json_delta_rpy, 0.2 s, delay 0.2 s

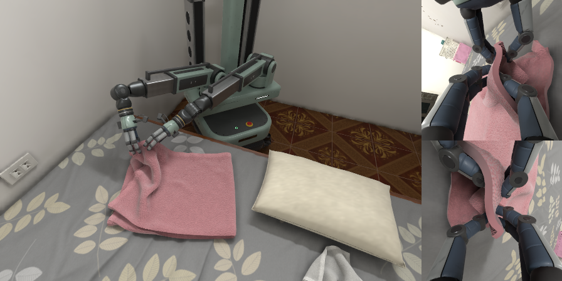R 407 -665 94, 64 -1 -77, 74 -26 62, 2, tips 0 -9 146, 12 10 148, -12 12 146. L 425 -613 115, 32 -91 -25, -52 5 -85, 0, tips 0 10 147, 12 -7 148, -12 -6 148. Camera 1068 -612 775, -63 28 -73, 39 92 1

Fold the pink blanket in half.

{"right": {"position": {"x": -2.1, "y": -1.5, "z": -0.7}, "rotation": {"roll": -0.4, "pitch": -1.7, "yaw": 0.7}, "grip": 0.00}, "left": {"position": {"x": -1.9, "y": -0.6, "z": -2.5}}}
